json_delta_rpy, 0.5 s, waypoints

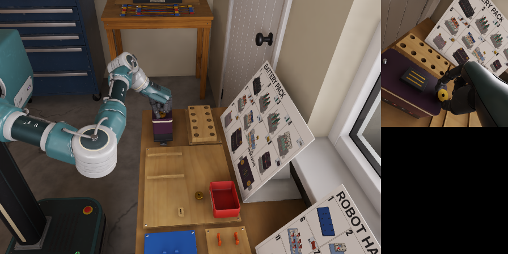R 523 69 120, 3 -1 -100, 100 4 3, 1, tips 2 35 124, 29 57 125, 6 45 68, -10 41 61, -21 40 55. Camera 563 -749 758, 6 75 -65, 100 -6 2

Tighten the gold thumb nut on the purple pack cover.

{"arm": {"position": {"x": 0.5, "y": 0.0, "z": -0.1}, "rotation": {"roll": 0.0, "pitch": 0.1, "yaw": 0.0}, "grip": 0.00, "thumb": {"thumb_x": 14.4, "thumb_y": 7.5, "thumb_z": -3.2}, "index": {"index_x": -8.4, "index_y": -6.6, "index_z": -3.8}, "middle": {"middle_x": 0.0, "middle_y": 0.0, "middle_z": 0.6}, "ring": {"ring_x": 0.0, "ring_y": 0.0, "ring_z": 0.5}, "little": {"little_x": 0.1, "little_y": 0.0, "little_z": 0.4}}}
